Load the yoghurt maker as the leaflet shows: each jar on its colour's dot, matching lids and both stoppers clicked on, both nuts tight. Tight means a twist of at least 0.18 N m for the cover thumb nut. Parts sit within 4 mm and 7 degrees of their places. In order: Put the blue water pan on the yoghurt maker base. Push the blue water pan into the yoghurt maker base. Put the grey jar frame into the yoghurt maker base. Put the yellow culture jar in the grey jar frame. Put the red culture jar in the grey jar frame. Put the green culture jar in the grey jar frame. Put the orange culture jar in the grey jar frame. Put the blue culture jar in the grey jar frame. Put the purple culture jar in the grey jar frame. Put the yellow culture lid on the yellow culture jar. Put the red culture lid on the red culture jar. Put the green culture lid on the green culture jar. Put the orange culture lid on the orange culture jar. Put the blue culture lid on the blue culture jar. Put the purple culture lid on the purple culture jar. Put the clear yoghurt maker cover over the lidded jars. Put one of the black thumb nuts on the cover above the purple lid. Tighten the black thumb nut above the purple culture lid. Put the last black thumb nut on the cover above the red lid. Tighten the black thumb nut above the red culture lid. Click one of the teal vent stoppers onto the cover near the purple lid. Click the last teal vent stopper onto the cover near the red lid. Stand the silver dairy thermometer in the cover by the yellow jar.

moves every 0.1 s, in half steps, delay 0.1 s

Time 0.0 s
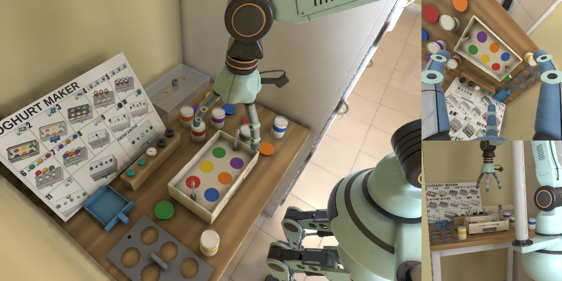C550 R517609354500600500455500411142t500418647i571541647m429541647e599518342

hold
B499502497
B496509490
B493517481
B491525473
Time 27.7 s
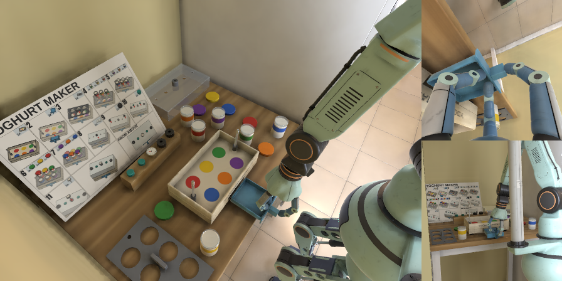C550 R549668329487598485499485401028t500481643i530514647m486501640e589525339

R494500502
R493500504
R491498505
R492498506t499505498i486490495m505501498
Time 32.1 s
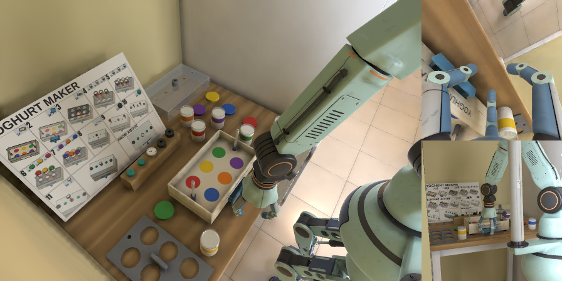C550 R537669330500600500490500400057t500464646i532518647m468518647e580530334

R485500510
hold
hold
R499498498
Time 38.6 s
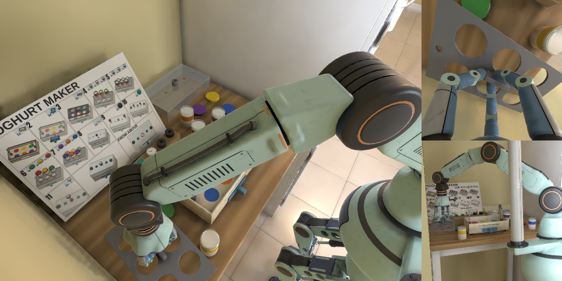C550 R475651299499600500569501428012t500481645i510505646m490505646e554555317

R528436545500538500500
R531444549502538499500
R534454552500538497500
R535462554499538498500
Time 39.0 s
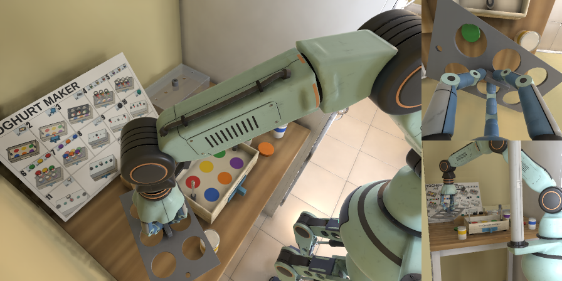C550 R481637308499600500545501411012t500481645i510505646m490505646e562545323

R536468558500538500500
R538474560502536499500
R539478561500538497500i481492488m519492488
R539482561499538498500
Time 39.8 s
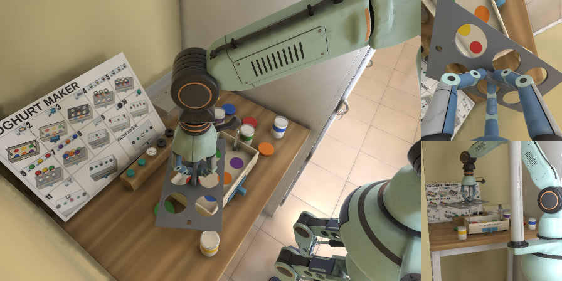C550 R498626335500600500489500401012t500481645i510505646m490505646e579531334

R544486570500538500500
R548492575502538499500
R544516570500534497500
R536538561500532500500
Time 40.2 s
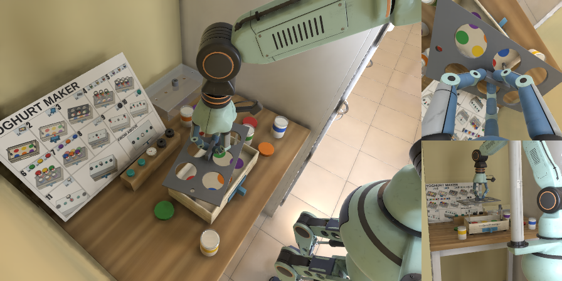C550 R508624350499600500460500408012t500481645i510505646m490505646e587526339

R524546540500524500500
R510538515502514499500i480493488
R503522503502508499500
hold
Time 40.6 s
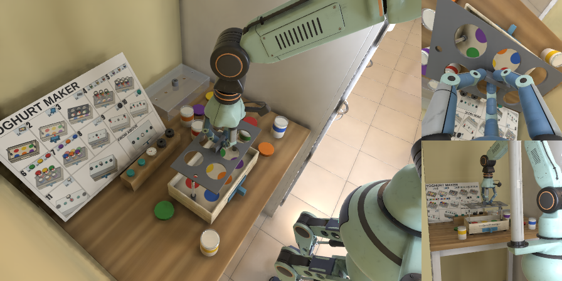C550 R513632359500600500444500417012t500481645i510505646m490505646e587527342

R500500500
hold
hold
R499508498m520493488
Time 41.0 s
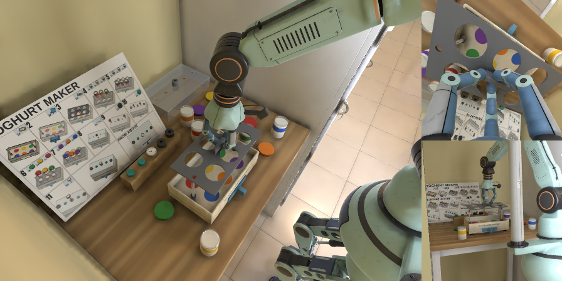C550 R513633359500600500443500418012t500481645i510505646m490505646e587527342

R496516498498502501500
R496512498
hold
hold
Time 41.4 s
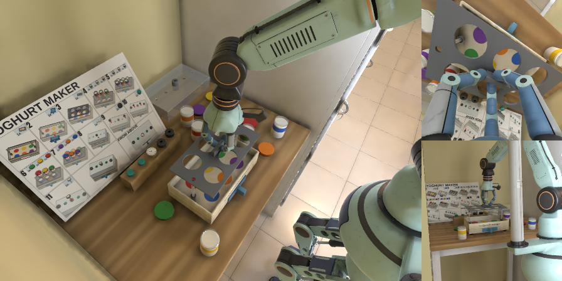C550 R513636359500600500442499418012t500481645i510505646m490506646e586528342

hold
R500500500498502501500
R500502500
R500504500499502498500
R500506500499502498500
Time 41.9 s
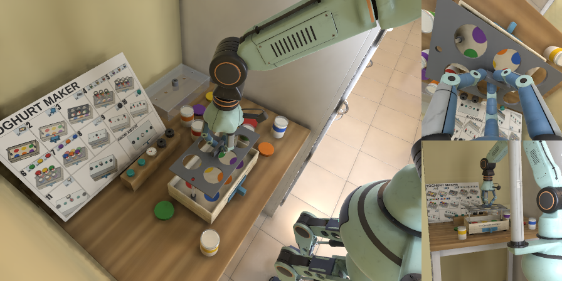C550 R513636359499600499442499419012t500481645i510505646m490506646e586528342

R499508498
R500510500
R500510500
R500510500
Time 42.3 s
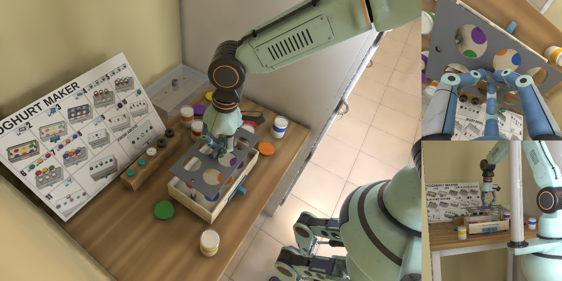C550 R513638359500600498441499419012t500481645i510505646m490506646e585529343

R500510500
R500508500
hold
hold
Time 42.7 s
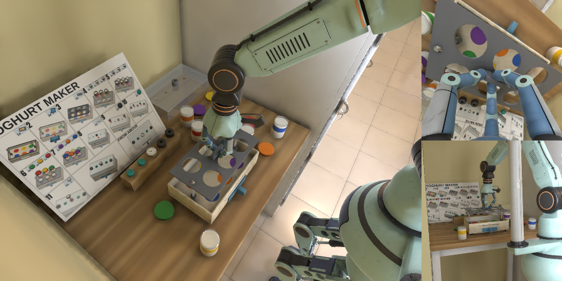C550 R512640359500600499441499419012t500481645i510505646m490506646e584529343

hold
R502510499
R500524500
R500534500
R500540500
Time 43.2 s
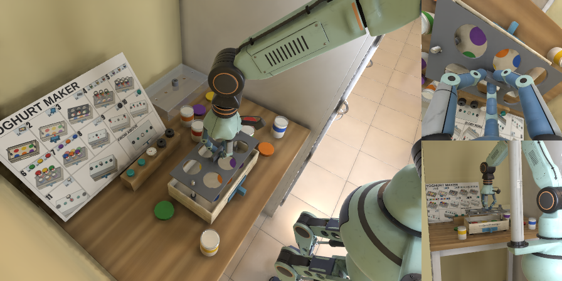C550 R513643358500600499441499419012t500481645i510505646m490506646e582530343

R500542500
R500540500i479494488m521493488
R500534500
R500528500
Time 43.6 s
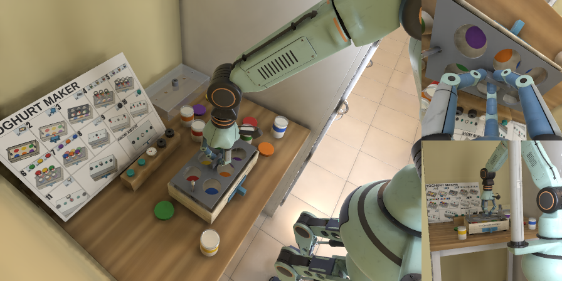C550 R512652359500600499441499419012t500482645i510506646m490506646e578533344

R500520500
R500514500
hold
hold
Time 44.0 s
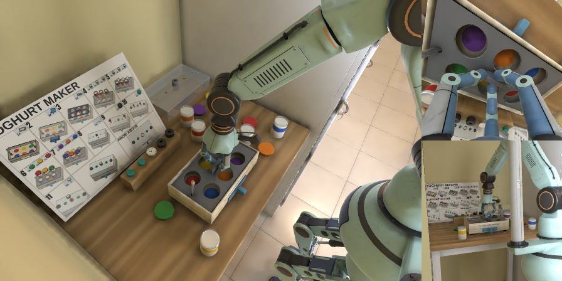C550 R513657359500600499441499419012t500482645i510506646m490506646e576535345

Rt500507497i485495492m516494491
R500498500t500503499i495498498m506498498
R500496500t500499500i501501500m499501500
R500492500t500497500i502502500m497502500
R500480500t500495499i504502499m496502499
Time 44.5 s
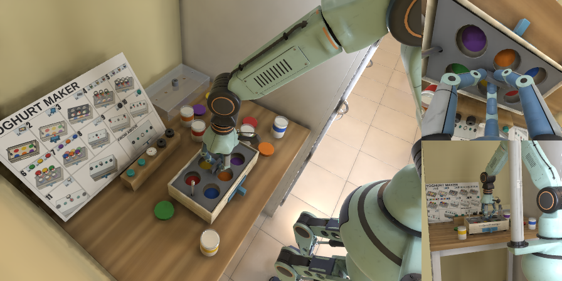C550 R513656359500600498441499419014t500481645i511507647m489507647e576535345

R502466496t500486500i515509499m484509499
R506454482t500490501m486508500
R510452463t500496501i510506500m490505500
R516472432t500501501i503502501
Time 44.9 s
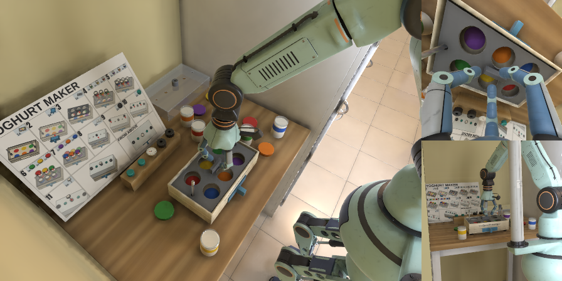C550 R513650357499600499441498419040t500469645i523513646m477513646e580532344

R516498405t500494501i507504501m493504500
R509512396502500499500t500491500i508504500m492505500
R500516392t500493500
R490518393500500500500t500497500i503502500m497502500
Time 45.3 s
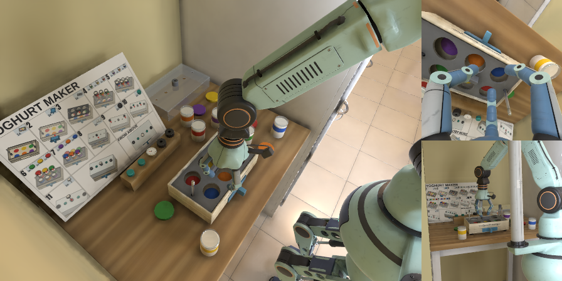C550 R516647339500600500441500419055t500464647i530518647m469518647e583529337

R480518396
R470518400
R464516405
R469512429
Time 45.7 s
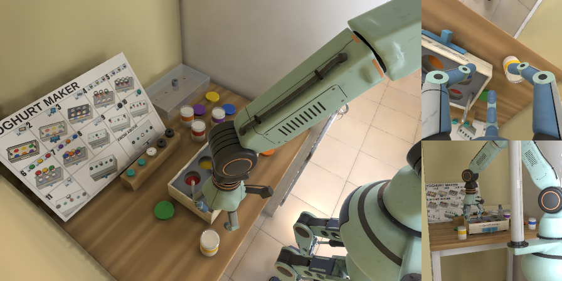C550 R512651316500600501441500419061t500461646i534520647m466519647e577532328

R478506456
R490502482
R496502495
hold
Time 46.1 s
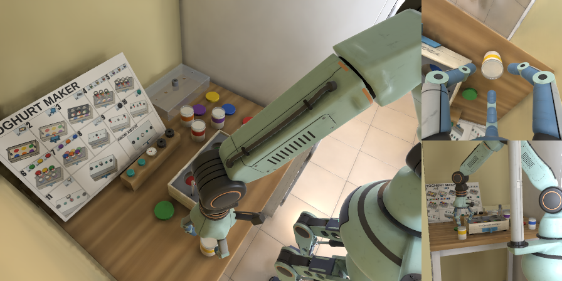C550 R507653305500600500441500419061t500461646i534520647m466519647e572535323

hold
R500508500
R502520499
R502530499
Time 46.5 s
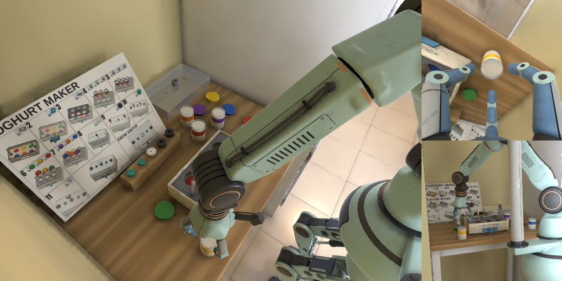C550 R507654305500600500441500419061t500461646i534520647m466519647e572536323

R499534498
R500530500
R500522500t500506500i495497500m505497500
R500514500t500503499i496498499m504498499
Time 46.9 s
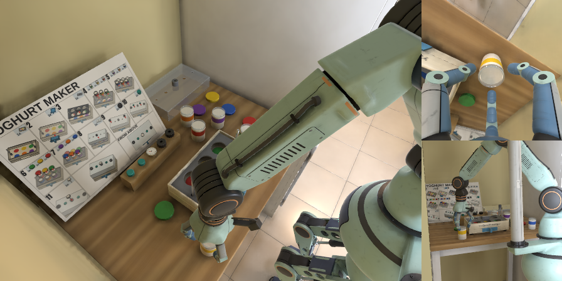C550 R507660305500600500441500419061t500461646i534520647m466519647e569538322

R500506500t500513496i483490494m517490494
R500502500t500504500i496497500m504498500
Ri502501502m501499502
Rt500508498i489494497m511494497
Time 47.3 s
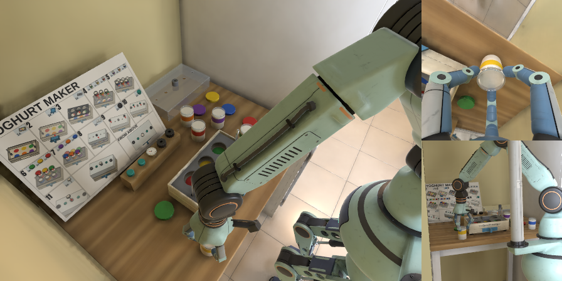C550 R507662305500600500441500419044t500469645i526515645m474515645e568539322

Rt500521492i473484486m527485486
R500498500t500530485i463479475m536479474
R500486500i465480476m535480475
R500470500i466480477m535481476
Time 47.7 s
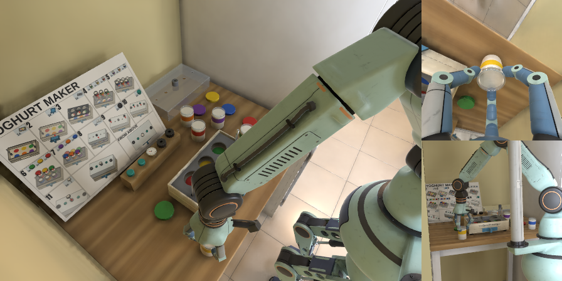C550 R507662305500600500441500419041t500471645i524514645m476514645e568539322

R501452502500502500500t500528486
R501436507500506500500
R501424523500510500500
R499420543500514500500
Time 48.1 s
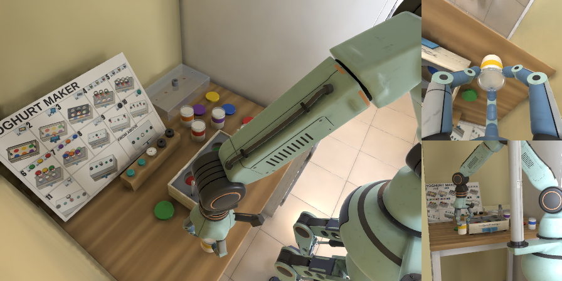C550 R507652305500600500439500421040t500471645i524514645m476514645e573535323

R496428566500518500500
R496450585502518499500
R495468596502520499500
R495480602500522500500
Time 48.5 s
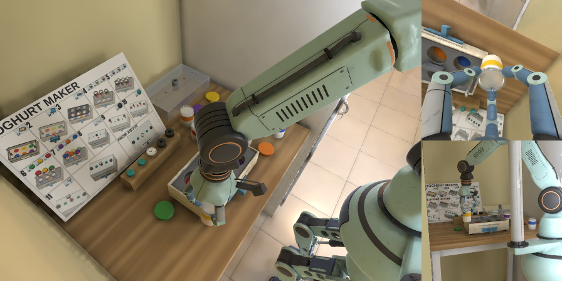C550 R506638319499600500430499429040t500471645i524514645m476514645e580529329

R496488603500522500500
R496492603502520499500
R496494603502520499500
R495498599500518500500
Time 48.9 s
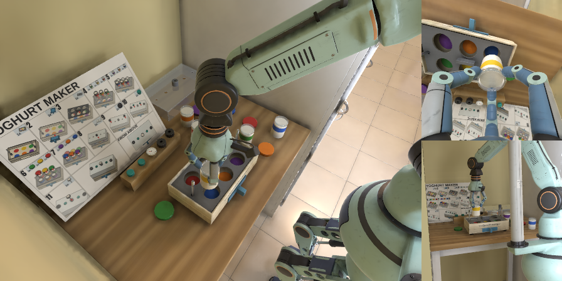C550 R505634341500600499419500441040t500471645i524514645m476514645e582529337

R497516586501514502500
R498534562503512500500
R499540533
R499532511501504502500
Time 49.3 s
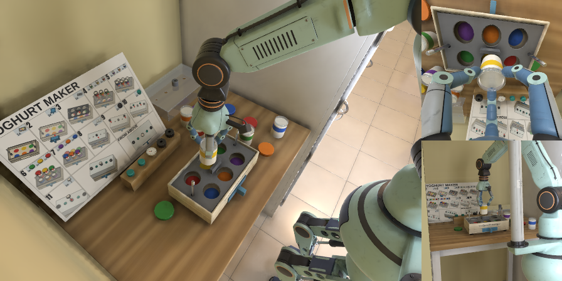C550 R505638360500600499413500451040t500471645i524514645m476514645e579532343

R501518502
R502504499500500500500
hold
Ri467480479m535480476
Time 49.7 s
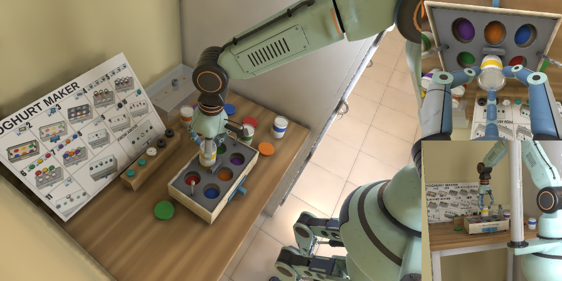C550 R505642361499600500412499452040t500471645i524514645m476514645e577534344

R499500498
R497504500503500500500
R496508498504500502500
R497510497
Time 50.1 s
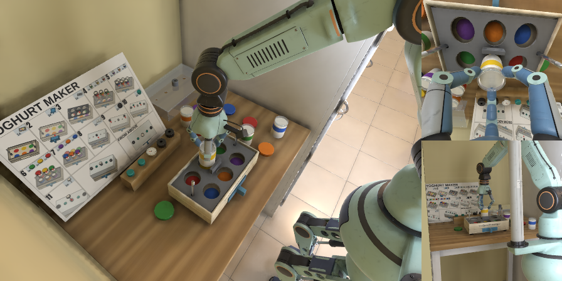C550 R504643361499600501412500452040t500471645i524514645m476514645e577534344

R499510498
R500510500
R500510500
R500510500
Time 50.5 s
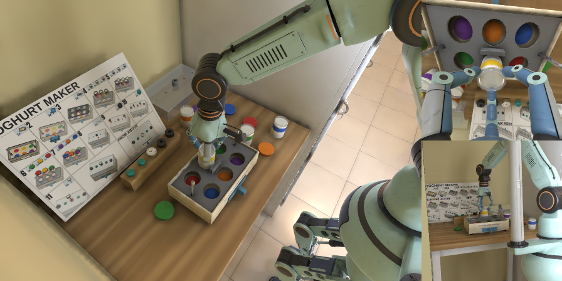C550 R504645361499600502412500452040t500471645i524514645m476514645e576535344

R500510500
R500510500
R500510500
R500510500
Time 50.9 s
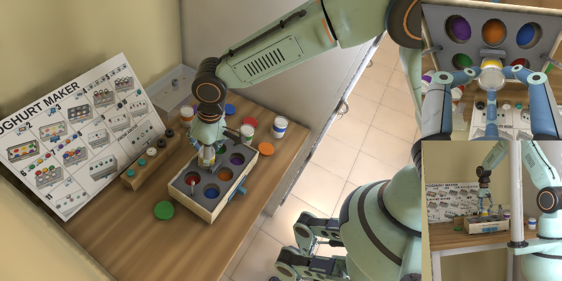C550 R504648361499600502412500452040t500471645i524514645m476514645e575536344

R500510500
R500510500
R501510502
R501508502
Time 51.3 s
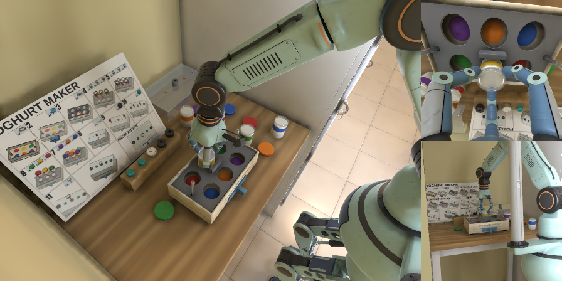C550 R504650361499600502412500452040t500471645i524514645m476514645e574536345

hold
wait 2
Rt500516493i480488491m521487489
R499496498t500502500i498499500m502499500
R499494498t500498500i501501500m499501500
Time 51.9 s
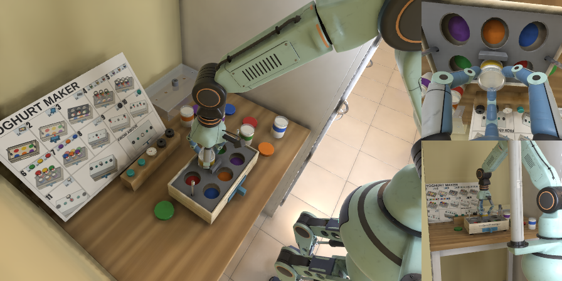C550 R504651361499600502412500452041t500471645i524514645m476514645e574537345

R500490500t500496500i503502500m497502500
R501478502i503502499m497502499
R500466503
R497456515t500499500i503501500m497502500
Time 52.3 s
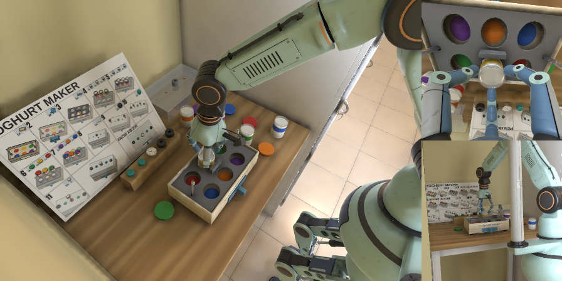C550 R504648361499600502412500452048t500467645i527516646m473516645e575536344

R494456534t500496501i505502501m495503501
R489478564t500495501
R483506591i503502501
R479524602499500498500m498501501
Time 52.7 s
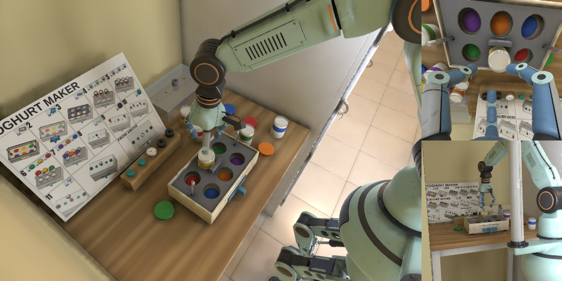C550 R503640368499600501412499452057t500463646i532518646m468518646e576535347

R480530603i501501500
R482532599
R484530592500500500500
R488532563
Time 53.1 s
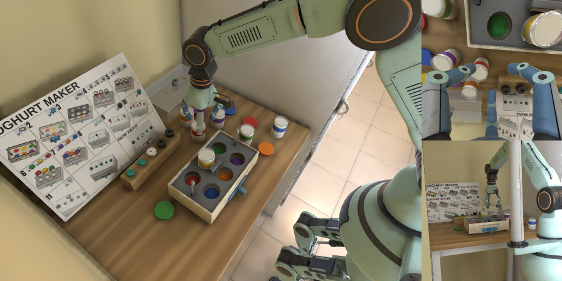C550 R498646391500600500412500452061t500462646i533519647m466520647e569545357

R493532532
R498520510
hold
hold
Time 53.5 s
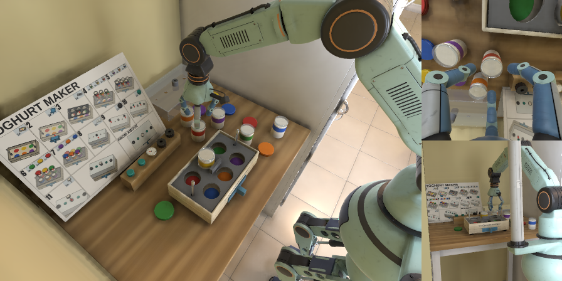C550 R497652400500600500412500452061t500462646i533519646m466520647e566552363

hold
R500510497
R502520496
R502530499
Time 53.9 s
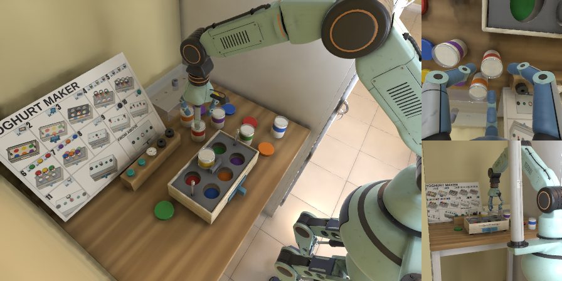C550 R497653400500600500412500452061t500462646i533520646m466520647e566552363

R502536499
R500532500
R500524500t500505500i495497500m505497500
R500516500t500503500i498499500m502499500
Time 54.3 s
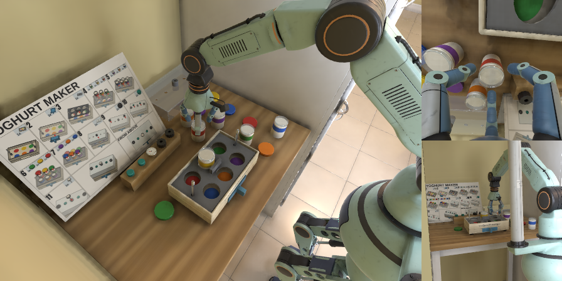C550 R497660399500600500412500452061t500462646i533520646m466520647e564554363

Rt500509498i488493497m512493497
Rt500504500i496498500m504498500
Rt500503501i497498501m504498501
Rt500501500i498499500m503498499
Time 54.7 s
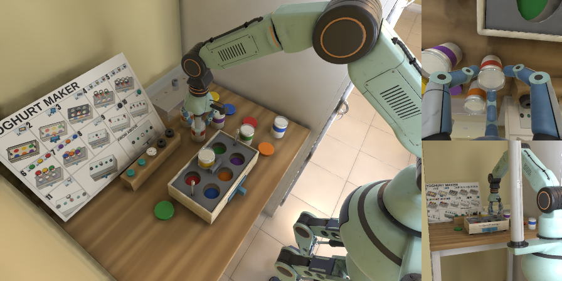C550 R497662399500600500412500452045t500469645i526515645m474515646e564555364

Rt500514495i481489492m519489491
R500498500t500526488i468482481m532481480
R500484500t500530484i464479475m536479475
R497466497500502500500t500529485i465480476
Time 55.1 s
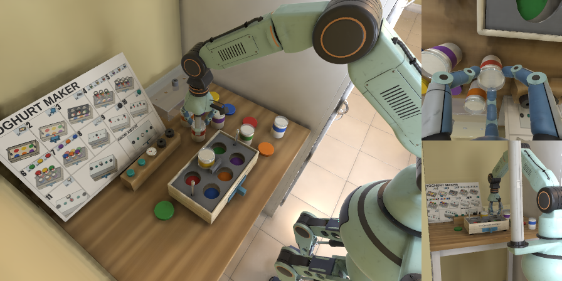C550 R497662399500600500412500452040t500471645i524514645m476514645e564555364

R486442483500506500500
R472428466500510500500
R458432447500512500500
R449446428500514500500
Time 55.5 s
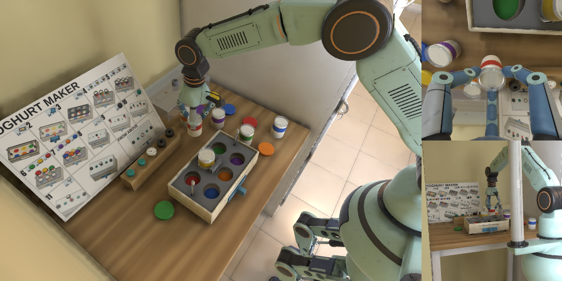C550 R493649394500600500410500457040t500472645i524514645m476514645e565551360

R455458413500516500500
R467466402500518500500
R486470399500518500500
R503472395500518500500
